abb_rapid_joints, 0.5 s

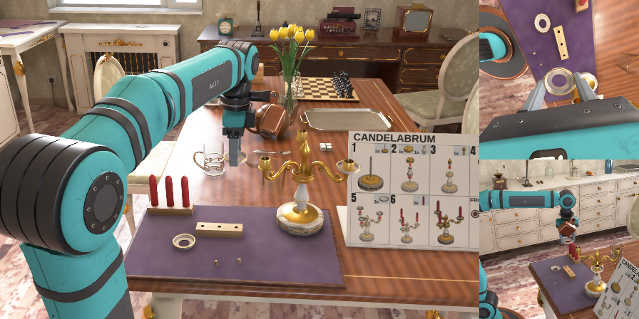R joints 41 -10 103 0 87 75, 435 -322 260, 0 1 -100, 90 -44 0, 56. Camera -440 -2 730, 83 -31 -46, -35 -94 0
MoveAbsJ [41.0,-9.8,103.3,0.5,86.6,75.3], vmax, fine, tool0;
g_MoveTo 55.5;

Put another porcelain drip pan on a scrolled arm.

MoveAbsJ [47.3,-5.2,98.7,0.1,86.3,62.7], vmax, fine, tool0;
g_MoveTo 45.8;
